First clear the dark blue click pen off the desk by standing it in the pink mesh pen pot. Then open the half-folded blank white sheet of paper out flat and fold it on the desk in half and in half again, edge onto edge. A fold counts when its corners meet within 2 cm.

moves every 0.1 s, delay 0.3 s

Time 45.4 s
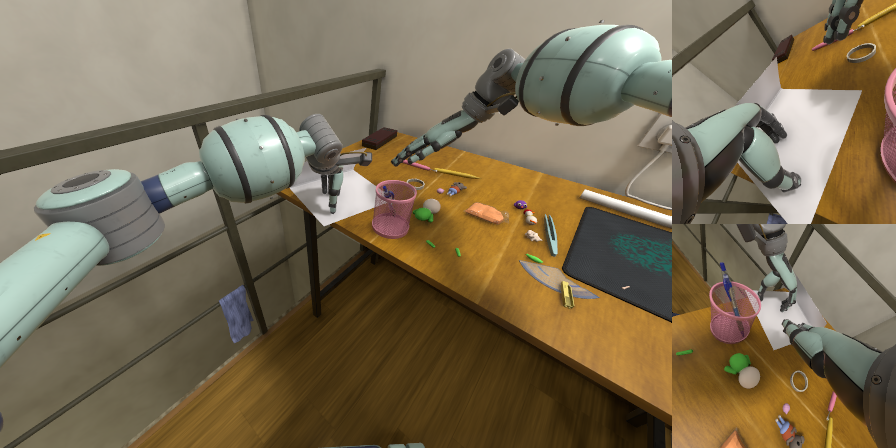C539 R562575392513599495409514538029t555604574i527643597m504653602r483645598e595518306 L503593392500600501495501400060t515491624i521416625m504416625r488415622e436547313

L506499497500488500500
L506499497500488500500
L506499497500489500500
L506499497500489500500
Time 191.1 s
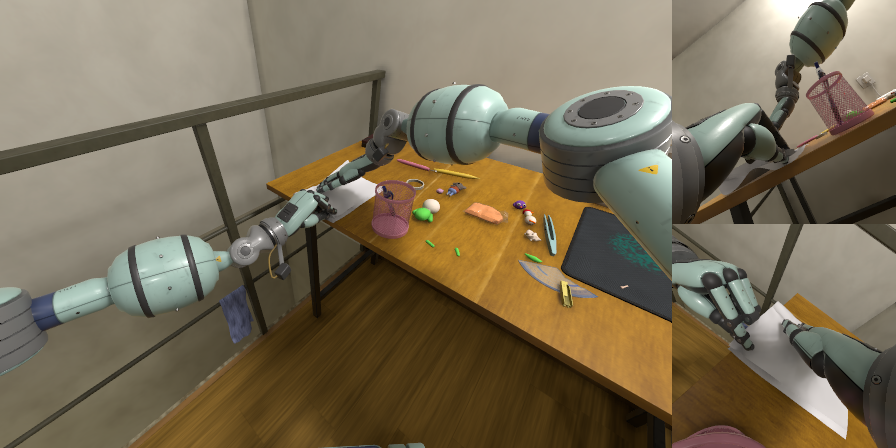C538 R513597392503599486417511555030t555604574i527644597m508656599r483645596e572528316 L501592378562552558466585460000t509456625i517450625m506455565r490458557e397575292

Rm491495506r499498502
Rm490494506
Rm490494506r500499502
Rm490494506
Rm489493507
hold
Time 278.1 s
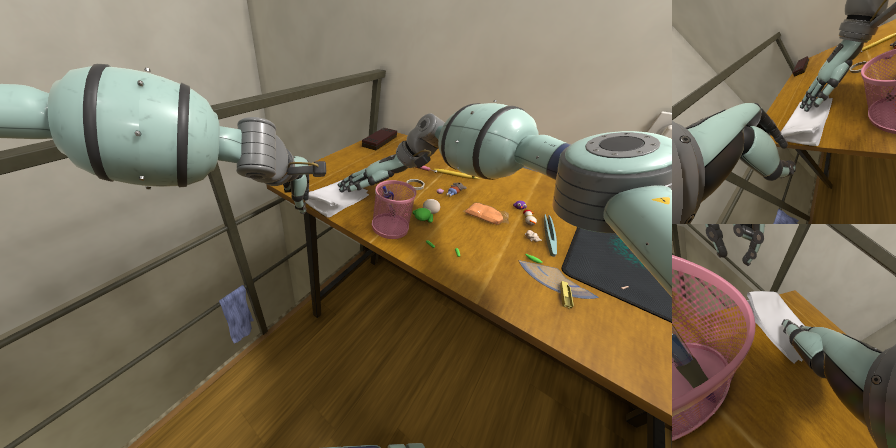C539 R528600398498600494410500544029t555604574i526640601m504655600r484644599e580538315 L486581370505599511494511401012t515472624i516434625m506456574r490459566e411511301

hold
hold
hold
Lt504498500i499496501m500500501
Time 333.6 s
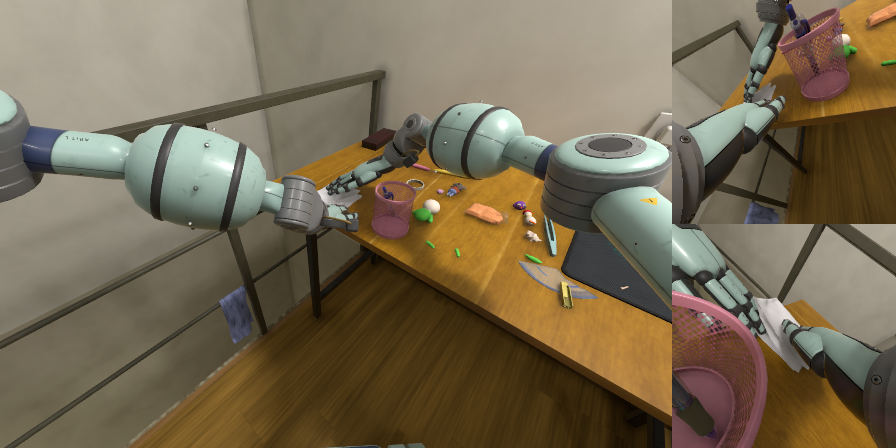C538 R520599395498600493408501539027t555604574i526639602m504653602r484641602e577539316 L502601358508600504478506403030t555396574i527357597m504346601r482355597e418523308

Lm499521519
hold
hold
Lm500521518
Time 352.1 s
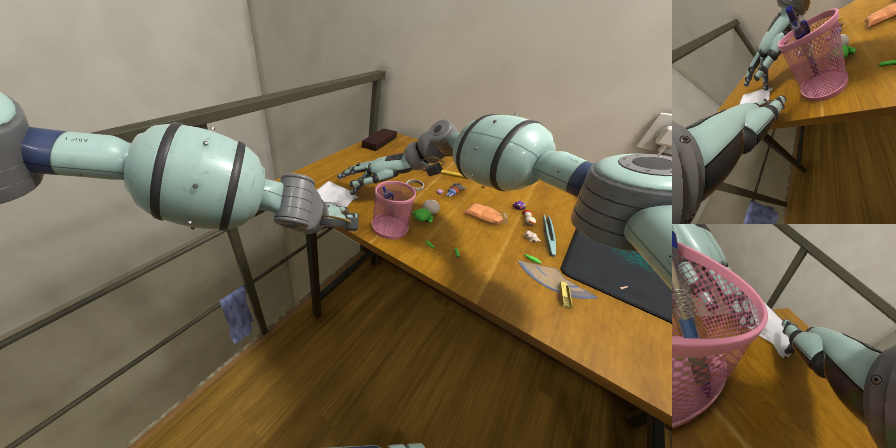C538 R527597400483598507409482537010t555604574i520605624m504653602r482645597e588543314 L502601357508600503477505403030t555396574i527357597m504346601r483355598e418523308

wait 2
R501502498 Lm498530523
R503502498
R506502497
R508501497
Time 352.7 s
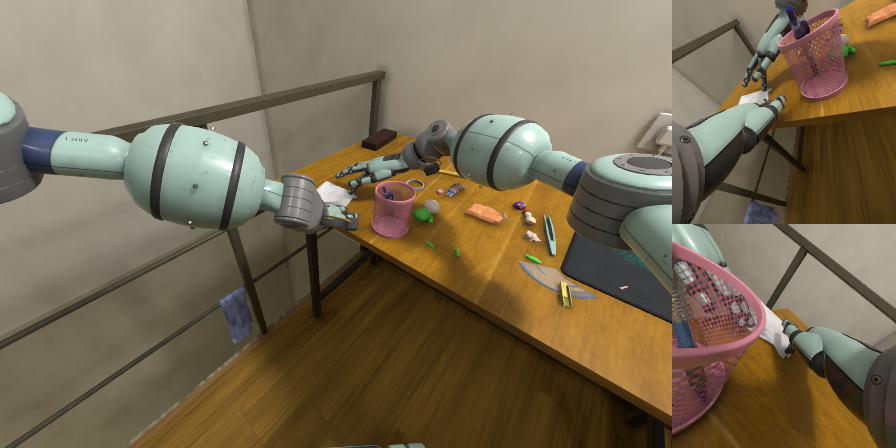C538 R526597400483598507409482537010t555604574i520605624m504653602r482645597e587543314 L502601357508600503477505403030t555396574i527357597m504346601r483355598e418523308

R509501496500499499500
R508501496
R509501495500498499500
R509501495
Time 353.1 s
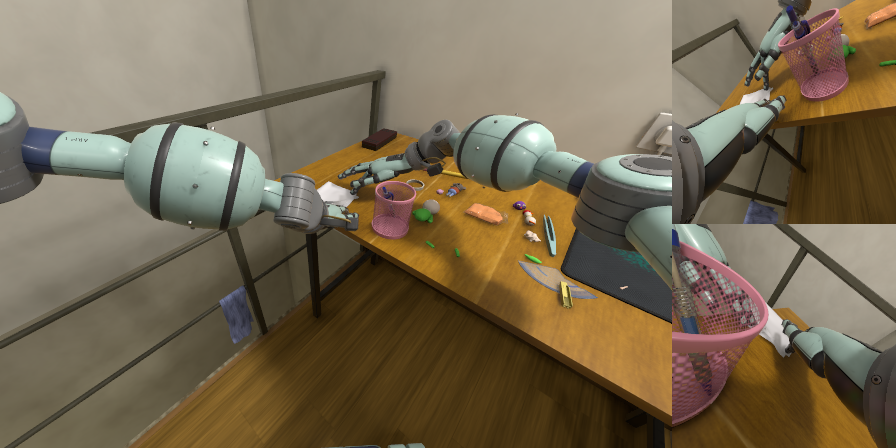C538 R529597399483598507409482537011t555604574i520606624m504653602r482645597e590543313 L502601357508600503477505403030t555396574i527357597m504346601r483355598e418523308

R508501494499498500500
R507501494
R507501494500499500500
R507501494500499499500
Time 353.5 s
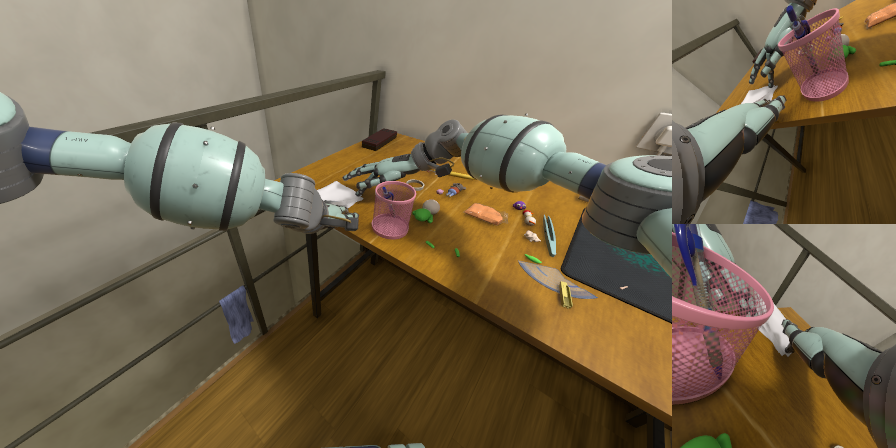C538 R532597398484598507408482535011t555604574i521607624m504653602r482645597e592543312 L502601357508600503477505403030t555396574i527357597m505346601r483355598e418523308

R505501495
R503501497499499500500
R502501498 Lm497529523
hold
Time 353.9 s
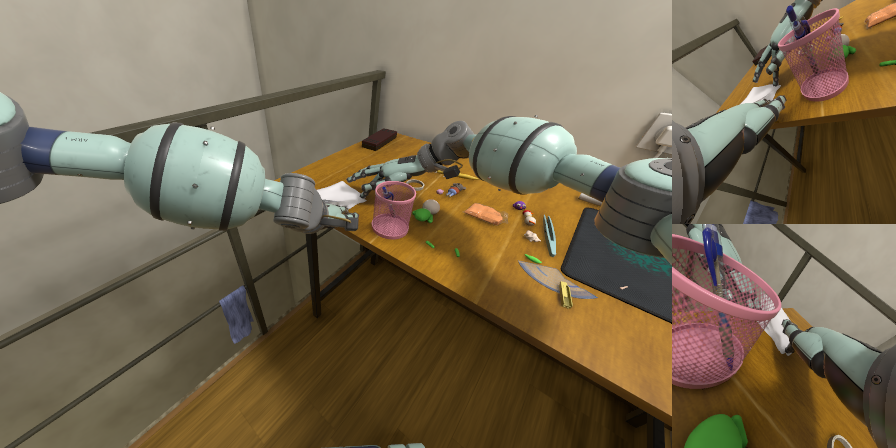C538 R535597395484598506407482533011t555604574i521607624m504653602r482645597e595543310 L502601358508600503477505403030t555396574i527357597m505346601r483355598e418523308

hold
hold
R500500499 Lm497530523
R500499499
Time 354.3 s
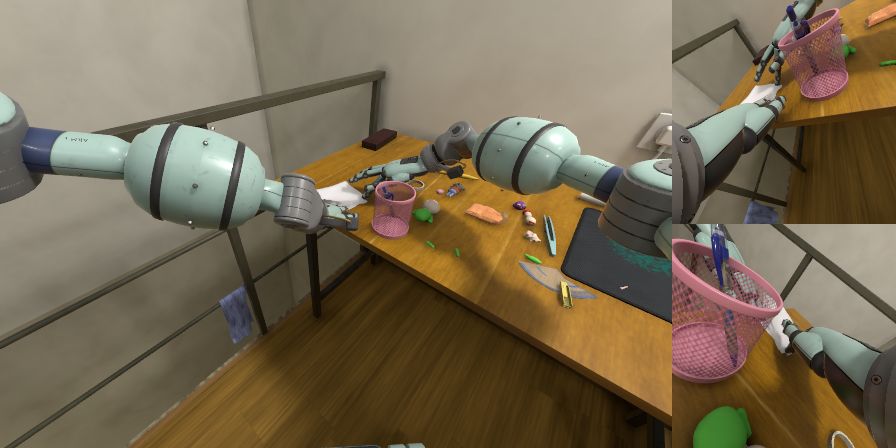C538 R535597395483598506407482532011t555604574i521606624m504653602r482645597e596543310 L502601357508600503477505403030t555396574i527357597m505346601r483355598e418523308

R500496499
R499494499
R499493500
R499493500
R499491501500501499500
R498489501500501498500
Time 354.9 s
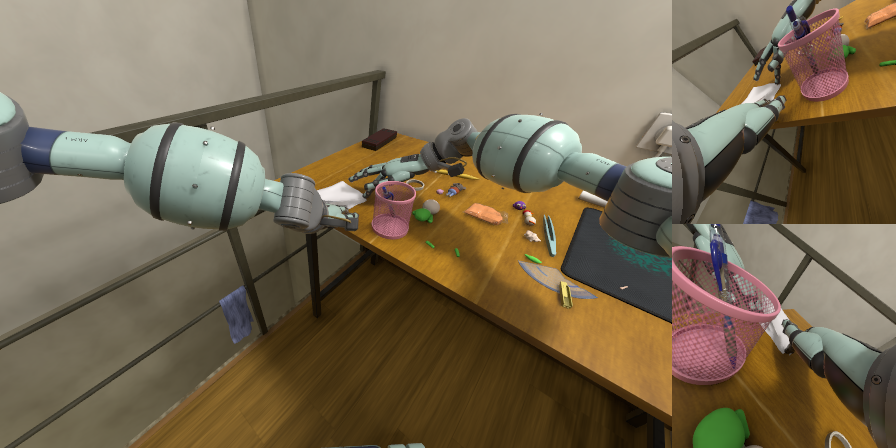C538 R535595395483598506407482532010t555604574i521605624m504653602r482645597e596542310 L502601357508600503477505403030t555396574i527357597m504346601r483355598e418523308

R497487502499501497500
R497486503498502496500
R496484503498503495500
R495483503498504494500
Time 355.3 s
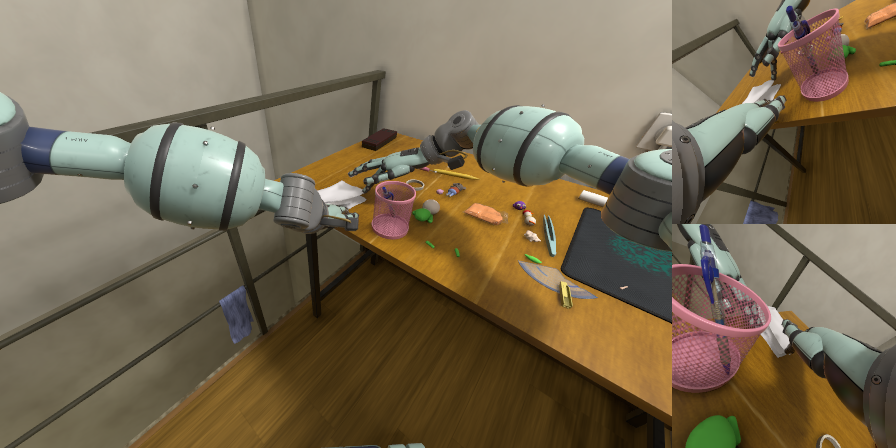C538 R535591396485599506407484533010t555604574i521605625m504653602r482645597e594539311 L502601357508600503477505403030t555396574i527357597m504346601r483355598e418523308

R495483503498505494500
R496489501498504496500
R499496500
hold
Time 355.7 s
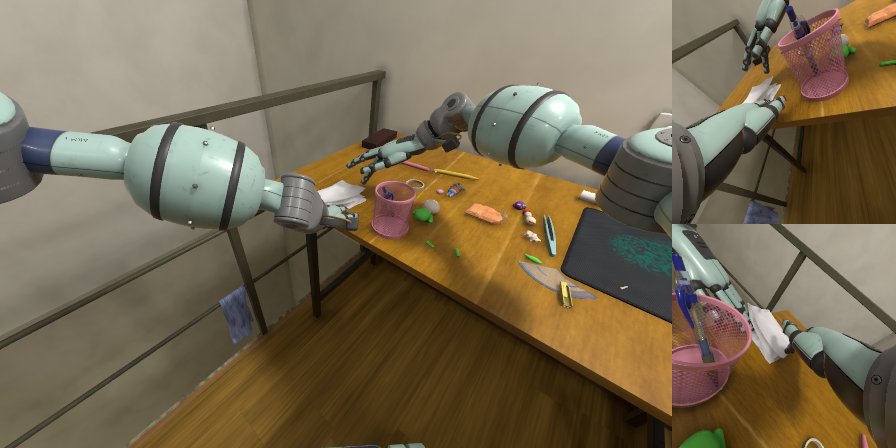C538 R533585397492600503408492538010t555604574i521605625m504653602r482645597e589533312 L502601357508600503477505403030t555396574i527357597m504346601r483355598e418523308

hold
L500500500500500500500m497529523
hold
Lm498523516
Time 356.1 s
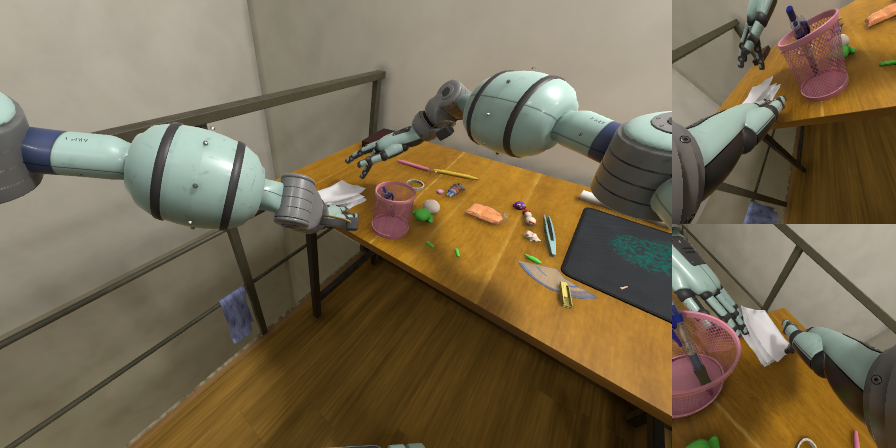C538 R533582398495600502409495540010t555604574i521605625m504653602r482645597e588532313 L502601357508600503477505403030t555396574i527357597m504346601r483355598e418523308

L498508496m499517511
Lm499515510
Lm500514509
Lm500512508
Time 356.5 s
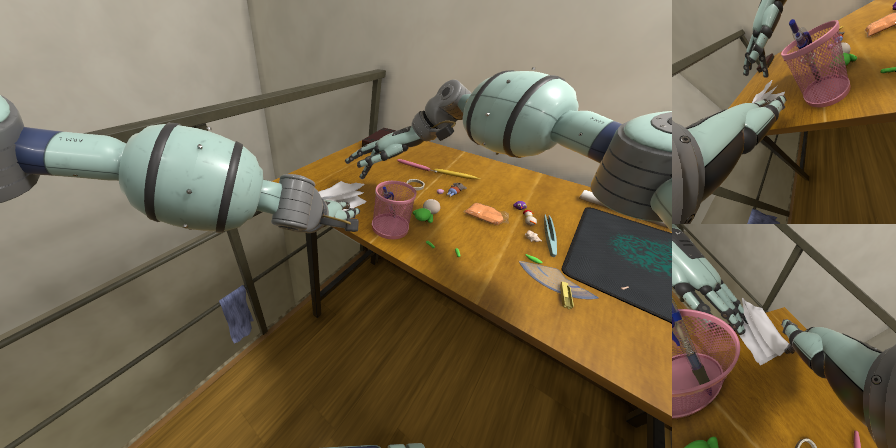C539 R533583398495600502409495540010t555604574i521605625m504653602r482645597e588532312 L502599358510599508477510403024t555396574i527357597m502359613r483355598e417523307

R501503497501499501500 L497515495490499502500m500511507
R503506496501498502500 L495522492485499503500m500510507
R501500498500500500500 L495524493486499504500m500510507
R497491502498503496500 L496522495488499503500m499512510
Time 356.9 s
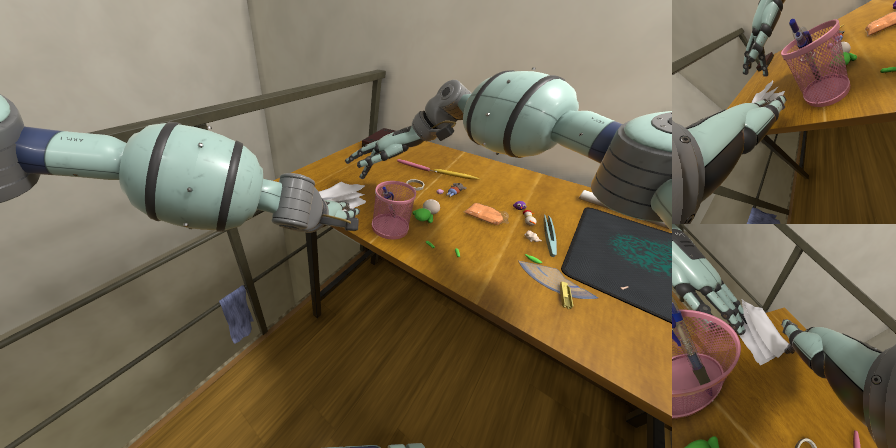C538 R533583398494600502408494540010t555604574i521605625m504653602r482645597e589532312 L502599358509599506477508403025t555396574i527357597m503356611r483355598e417523307

R494487503498505494500 Lm499514513
R494490501498504495500 Lm499515515
R498495500 Lm498515515
Lr499501501
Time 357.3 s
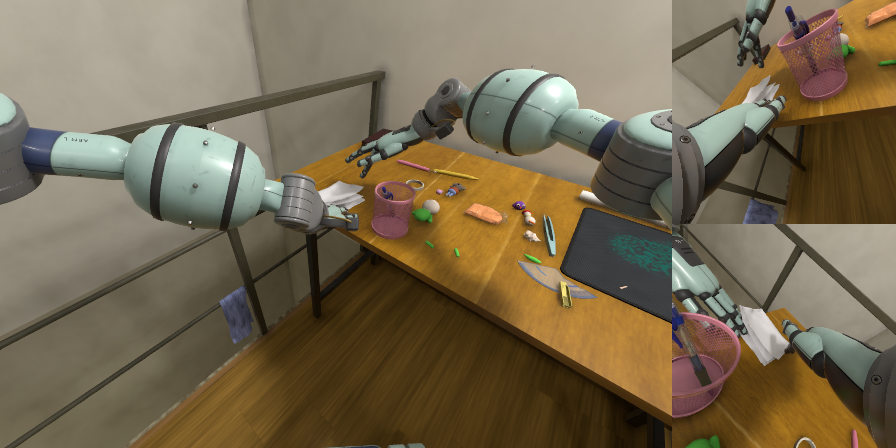C538 R532580398498600501409498542010t555604574i521605625m504653602r482645597e587530313 L502601357509600502478504403030t555396574i527357597m505345600r483355597e418523308

Lm498517517r498502502
hold
Lm498518518r498503502
Lr498503503
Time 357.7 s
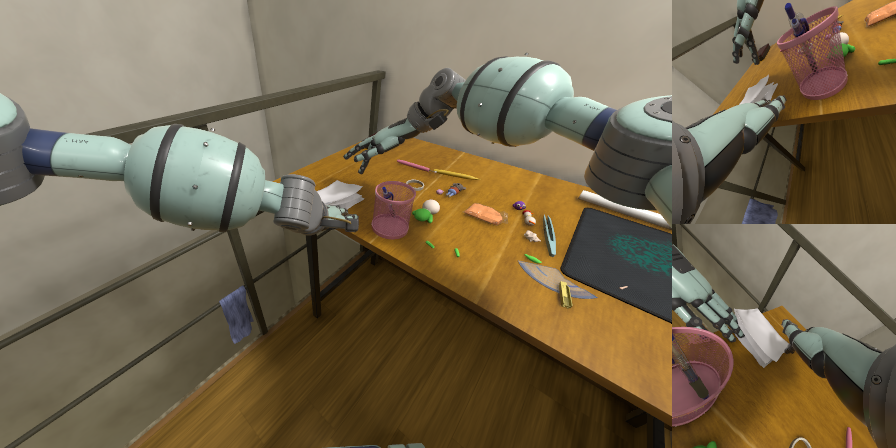C538 R532579399500600500410500544010t555604574i521605625m504653602r482645597e585528313 L502601357508600502478504403031t555396574i527357597m505344598r483354596e418523308

Lm497519519r498503503
Lm497520520
Lm497521520
R501502499 Lr499503504
Lm498522521
Lm498523521
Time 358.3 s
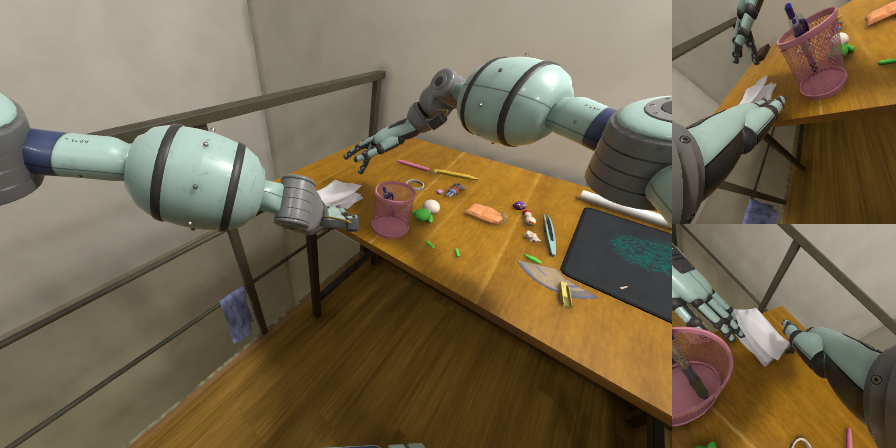C538 R532579399500600500410500544010t555604574i521605625m504653602r482645597e585528313 L502601357508600502478504403031t555396574i527357597m504344599r482355596e418523308

L496516497m498522520r499503503
Lr499503503
R500502499 Lm498522520
R500504499500500502500 Lm498523520
R500507499502499504500
R500512498503497507500
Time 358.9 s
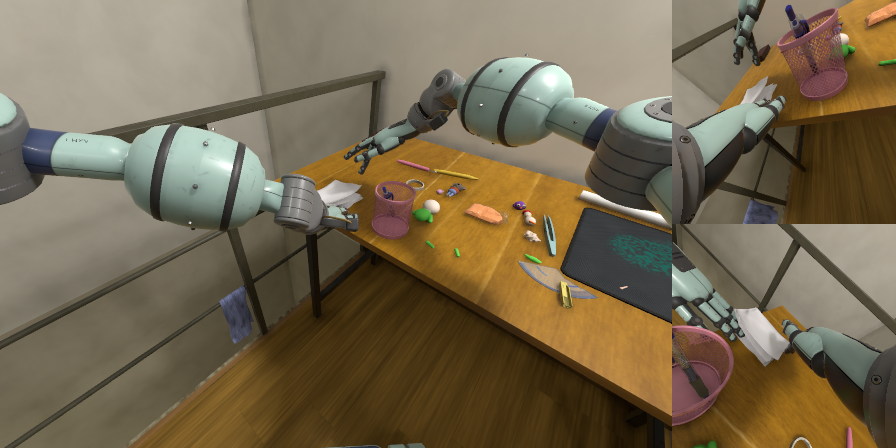C538 R532579399500600500410500544010t555604574i521605625m504653602r482645597e585529313 L502601357508600503478504403030t555396574i527357597m504345600r482356598e418523308

R500516498504496508500 Lm498524521
R500517498503496508500 Lm498525521
R500517499503497507500
R500516499
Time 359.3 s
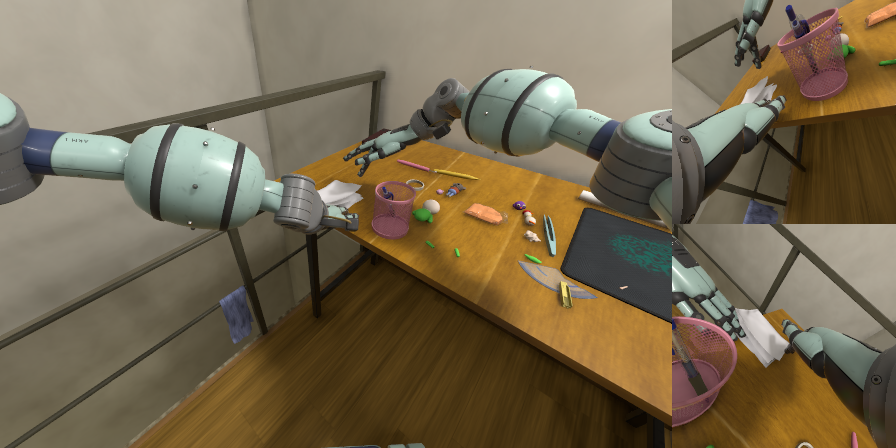C538 R531583399491600504409490540010t555604574i521605625m504653602r482645597e589533313 L502601357508600503478504403030t555396574i527357597m505345600r482356598e418523308

R500514498501499502500 Lm497525521r499501502
R499512498 Lm497526521
R500512498
R500510498 Lr500501500
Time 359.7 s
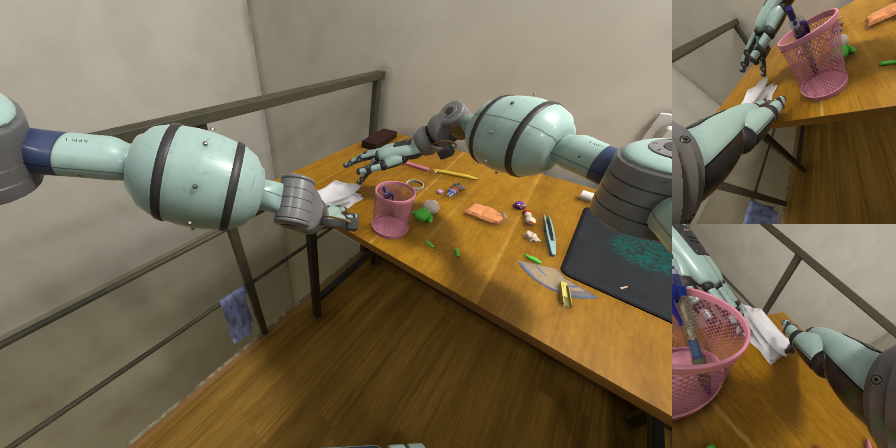C538 R531589399484599507409483537010t555604574i521605625m504653602r482645597e592539312 L502601357508600503478505403030t555396574i527357597m505346601r482356598e418523308

R501509497 Lr500499499
R501508497 Lm497526521r500501500
R501507498 Lm497527522
R500506498 Lr501501500
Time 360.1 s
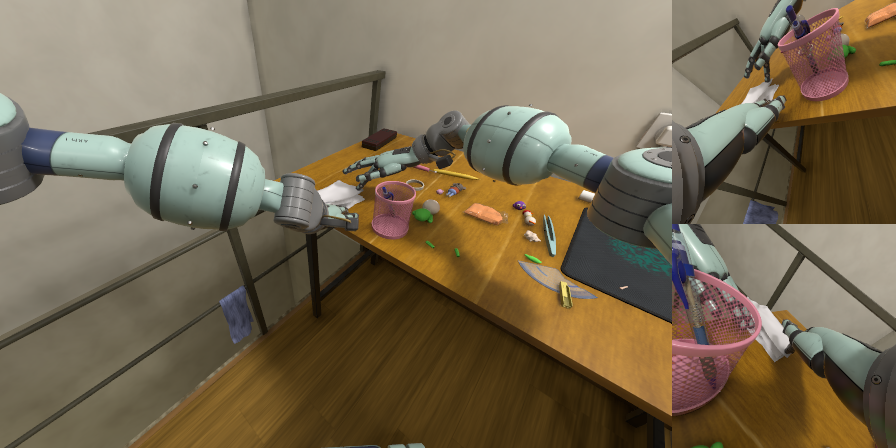C538 R531593398484598507409482537010t555604574i521605625m504653602r482645597e592541312 L502601357508600503478505403030t555396574i527357597m505346601r482355598e418523308

R500506499
R500505499
R500504499 Lm497528523r500499500
R500503499
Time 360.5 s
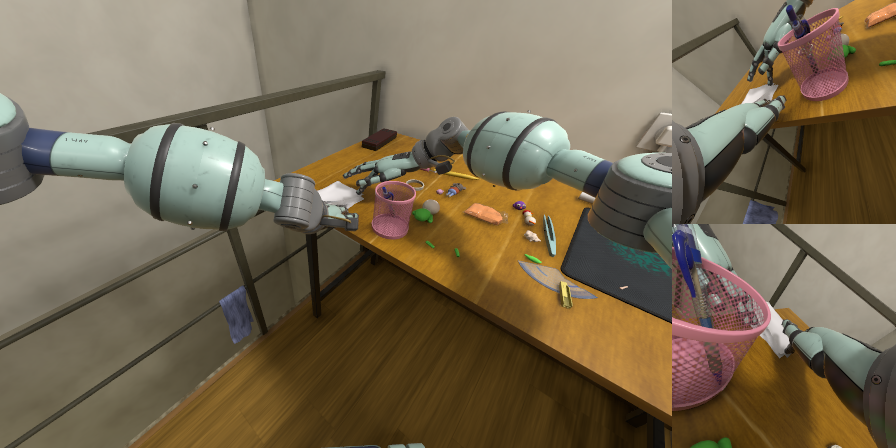C538 R531596398484598507409483537010t555604574i521605625m504653602r482645597e593542312 L502601357508600503478504403030t555396574i527357597m505346600r482356597e418523308

hold
Lm497529523
hold
hold
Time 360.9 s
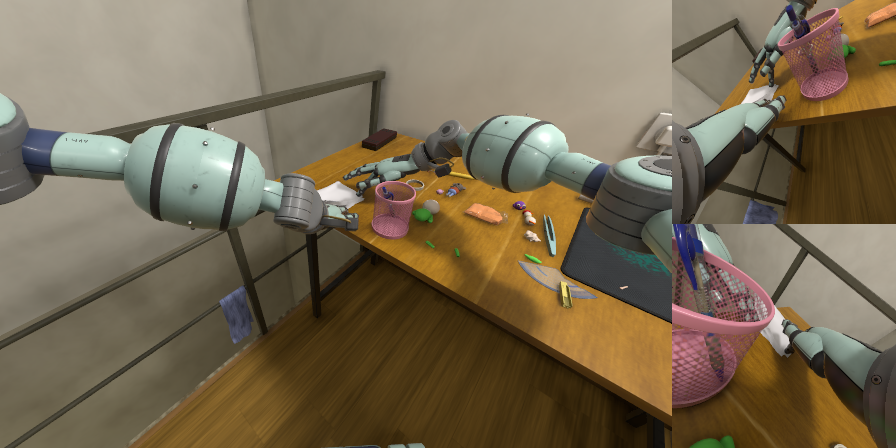C538 R531597398484598507409482537010t555604574i521605624m504653602r482645597e593543312 L502601357508600503478504403030t555396574i527357597m505345600r482355597e418523308

L496516496
L496515496
R500502499 L496512496
L496510495
L496508495e508502503
L496506495
L497505494m496528522
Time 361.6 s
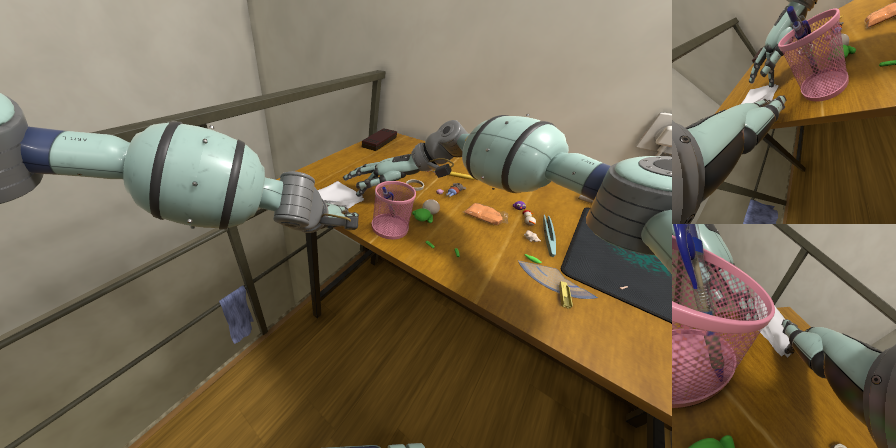C538 R531597398483598507409482537010t555604574i521606624m504653602r482645597e593543312 L501600357508600501477503403030t555396574i527357597m505346601r482355597e418523307

L497504494
L498504492m496525519
L498504491m497524518
L499505489m498520515
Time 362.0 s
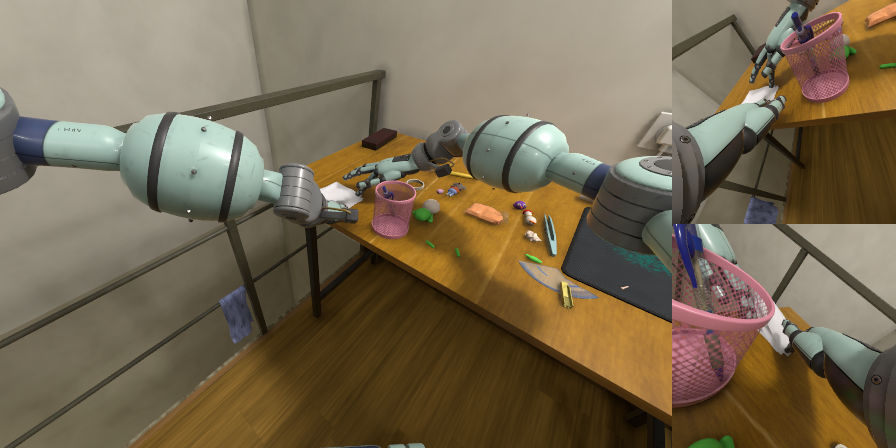C538 R531597397483598507409482537011t555604574i521606624m504653602r482645597e593543311 L501598357507600499477501403028t555396574i527357597m504350606r482355597e418520307

Ri499498501 L499505488m499518513
L499505487m499516511
Ri499497501 L499504487m500514510
Ri499496501 L500503486495500501500m501513509
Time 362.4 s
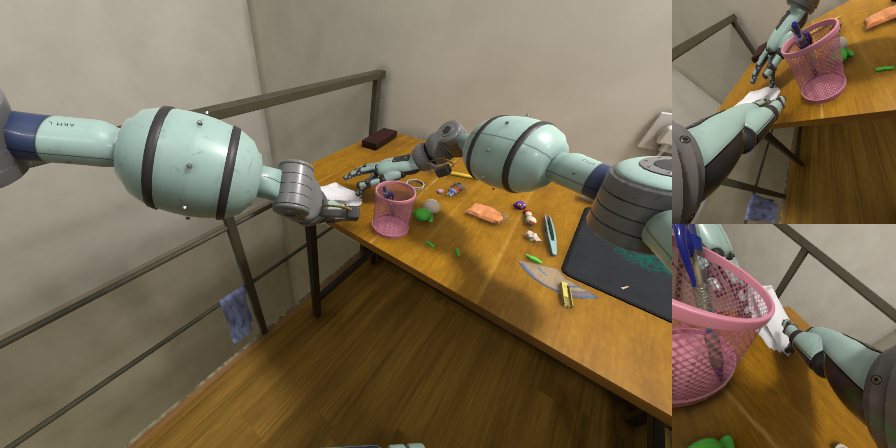C539 R531597397483598507409482537011t555604574i521606624m504653602r482645597e593543311 L501597354507600498478500403026t555396574i527357597m502354610r482355597e418519306

Ri500495502 L500503485
L500503485m502507506
Ri500494502 L500502485m502505504
L499500486m502503503
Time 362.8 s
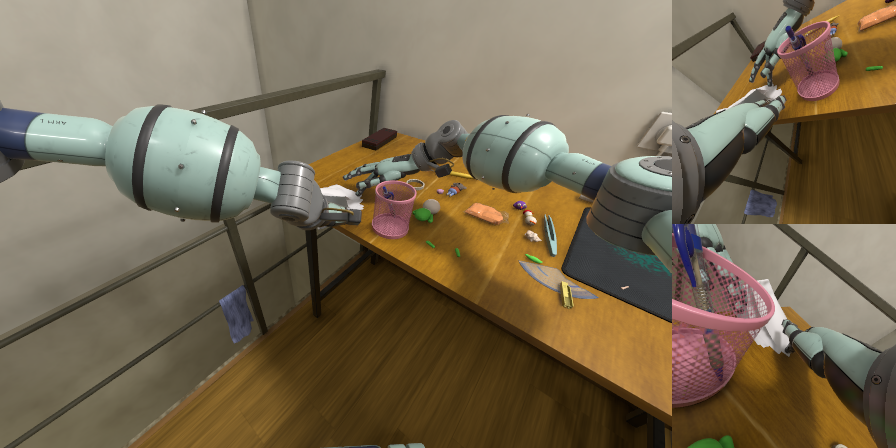C539 R531597397483598507409482537011t555604574i521606624m504653602r482645597e593543311 L501596350507600497478498403024t555396574i527357597m502357612r482355597e417518306

L498497486497502501500m502501501e500497499
L495492488498503502500m501499499
L492487490499505502500m500494495
L489484492500506502500m500492493
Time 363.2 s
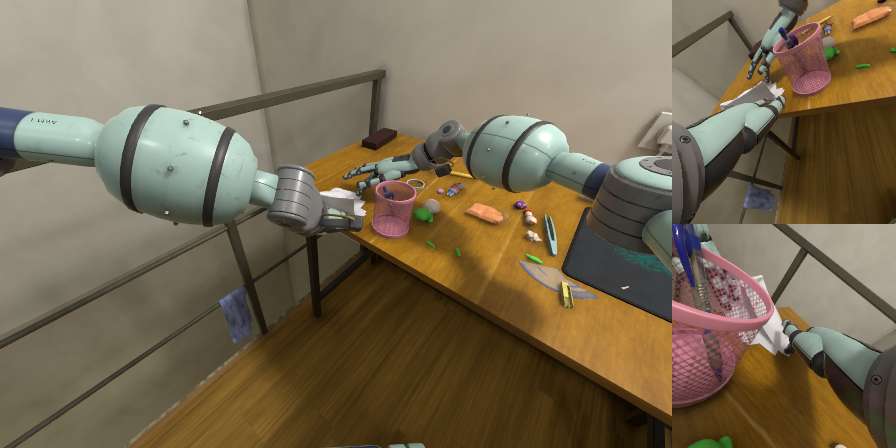C539 R531597397483598507409482537010t555604574i521605625m504653602r482645597e593543311 L501596344506600495477496403024t555396574i527357597m504358613r482355597e416517305

L488483494500507502500m500492492
L486482499500508503500m500495494
L485481503500509503500m500497496
L483480506501509502500
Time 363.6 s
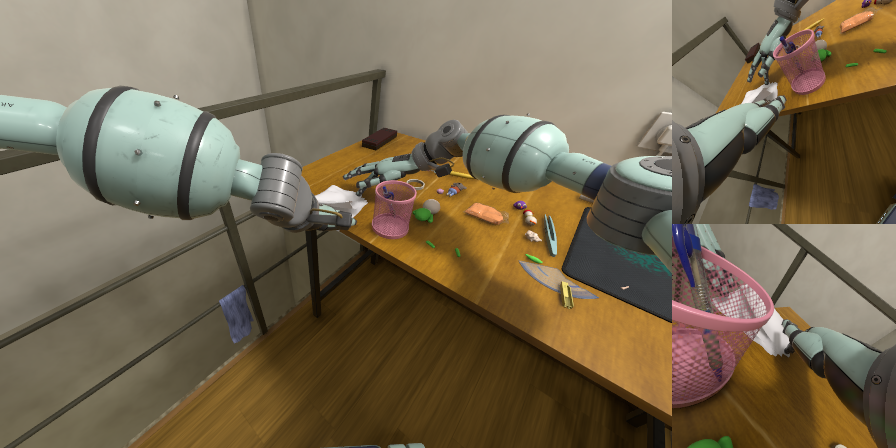C539 R531597397483598507409482537010t555604574i521605625m504653602r482645597e593543311 L497590342503600494469495405028t555396574i527357597m505350606r482355597e411512301

L485482506501508501500
L488486505500506501500
L492491503500505501500
L496495501e501501501
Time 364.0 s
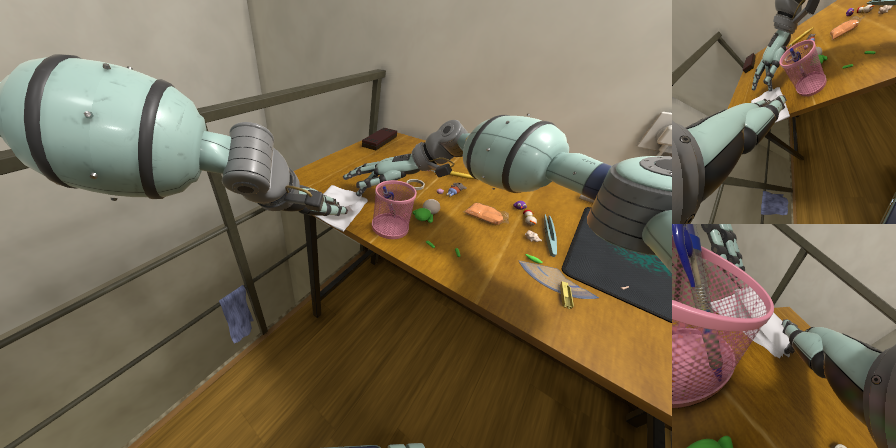C539 R531597397483598507409482537010t555604574i521604625m504653602r482645597e593543311 L490582344499600495458495409030t555396574i527357597m505347602r482355597e404510296

L499498500
hold
hold
hold
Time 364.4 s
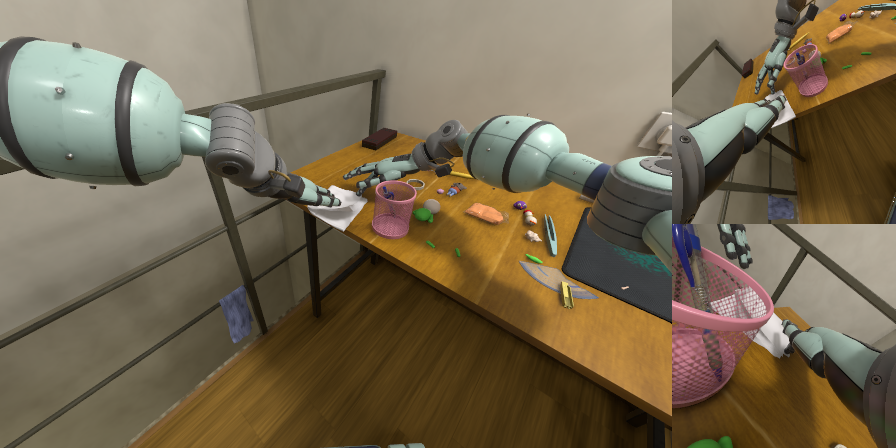C539 R531597397483598507409482537010t555604574i521604625m504653602r482645597e593543311 L488580345498600496454495411030t555396574i527357597m505347602r482355597e402509294

hold
L497499500500501500500
L493497502
L487495505501503499500
L483493507502504499500
L479492509502504499500
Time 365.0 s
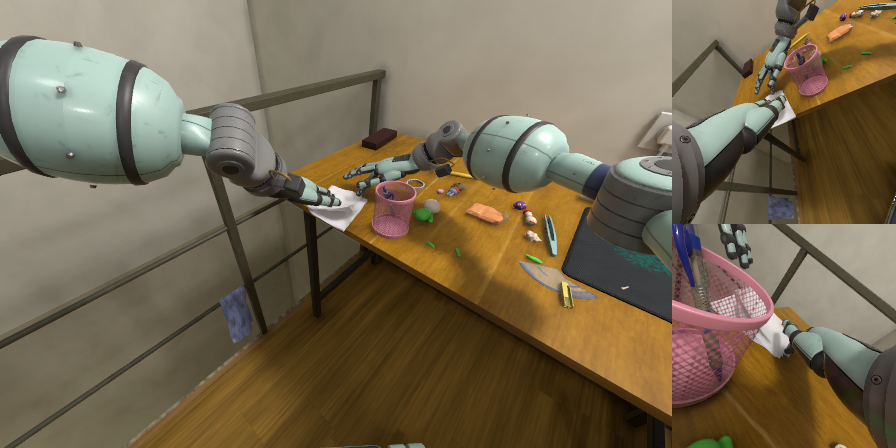C539 R531597397483598507409482537010t555604574i521605625m504653602r482645597e593543311 L487580345498600496453495412030t555396574i527357597m505347602r482355597e401509294

L478492511502505499500
L478495513502505499500
L478498515501505500500
L478500518501506500500e495511501
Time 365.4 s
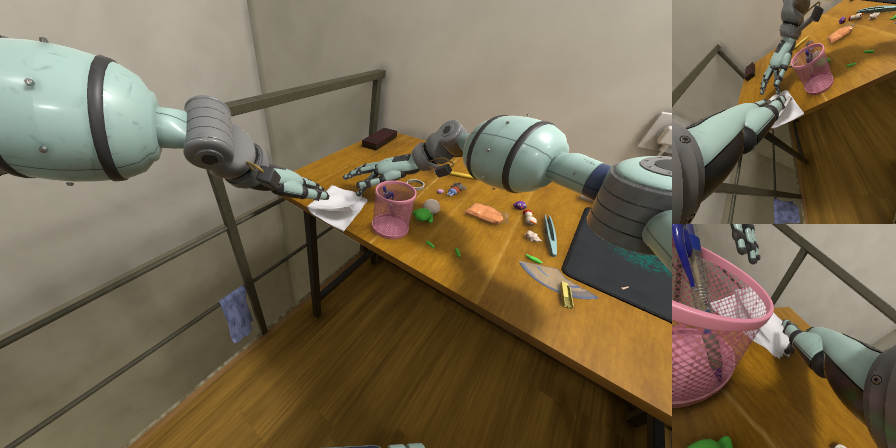C539 R531597397483598507409482537010t555604574i521604625m504653602r482645597e593543311 L480577349499600498448498414030t555396574i527357597m505347602r482355597e394511290

L479503519500506500500
L480504519500505500500
L481504517500505500500
L486502513500504500500
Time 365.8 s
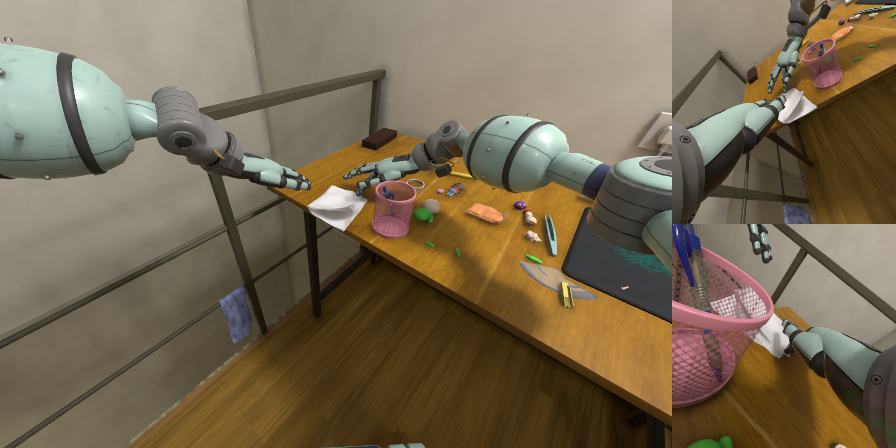C539 R531597397483598507409482537010t555604574i521604625m504653602r482645597e593543311 L471576357500600500441500419030t555396574i527357597m505347602r482355597e389515288

L491501508
L496500503500501500500
L499500500
hold
